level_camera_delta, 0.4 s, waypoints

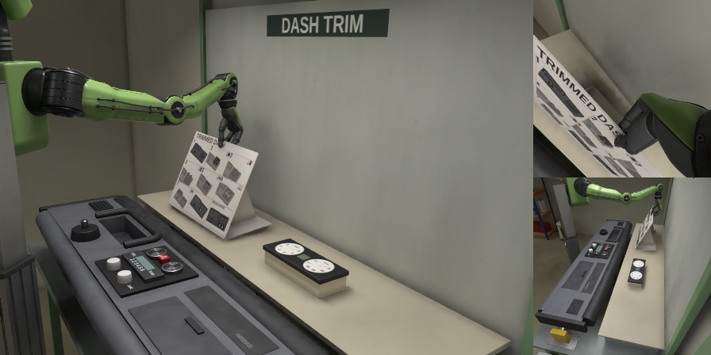R -151 368 1732, -31 80 -51, 60 58 54, 0, tips 15 38 124, 21 51 126, 4 49 125, -12 47 122. Base. Camera 1505, 0 27 96, 100 -1 0

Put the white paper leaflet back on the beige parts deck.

R499505499500500500500t501537479i497475487m501494497r501496497 B500500500
